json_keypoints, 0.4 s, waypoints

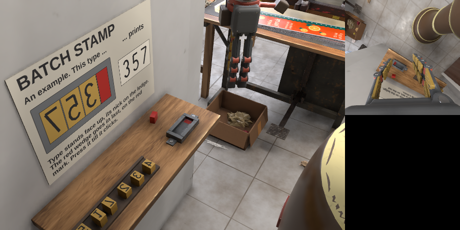R 422 -255 1027, -1 0 -100, -56 83 0, 64. Camera 206 385 1476, 39 -63 -67, -85 -52 0
{"arm": {"points": [422.5, -254.3, 1146.9, 445.3, -289.8, 1026.9, 398.1, -219.9, 1026.9]}}

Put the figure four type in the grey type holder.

{"arm": {"points": [472.7, -150.5, 1092.8, 500.9, -165.8, 972.9, 445.5, -134.2, 972.8]}}
